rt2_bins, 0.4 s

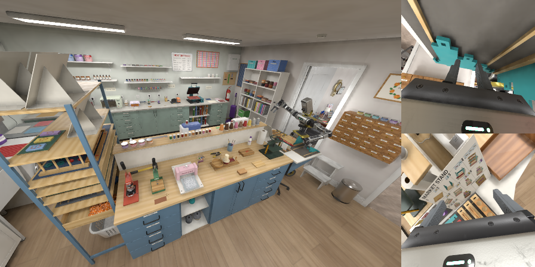R 598 -105 431, 50 0 -87, -20 -97 -11, 110. L 208 459 62, -62 -23 -75, 35 -94 0, 36. Base. Camera 2043 2074 1199, -7 -87 -49, -100 6 5

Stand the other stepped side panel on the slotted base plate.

0 128 128 128 128 128 128 0 115 122 111 128 130 129 172 128 128 128
